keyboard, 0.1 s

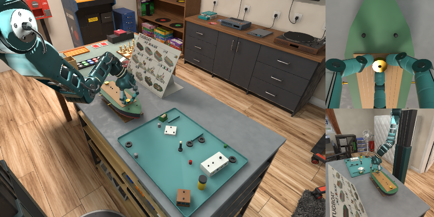R -189 650 883, -1 100 0, -99 -1 -16, 24, tips 0 -21 152, 18 11 152, -17 10 152. Base. Camera 1586, 0 63 78, 100 0 0

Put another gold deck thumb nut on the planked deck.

> q11 x1
